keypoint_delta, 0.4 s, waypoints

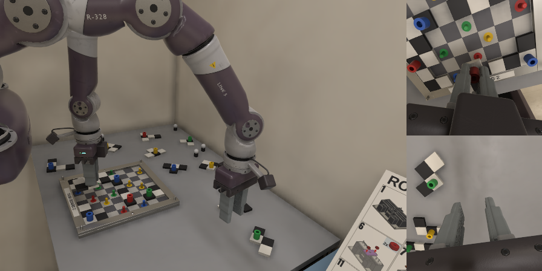R 95 417 545, 0 100 0, -73 0 -69, 34. L -288 452 706, -1 100 1, 5 1 -100, 15. Base. Camera 533, 3 39 92, 100 -7 0

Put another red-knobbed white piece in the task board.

R500500500 L504520493499500516501500486 B500500500
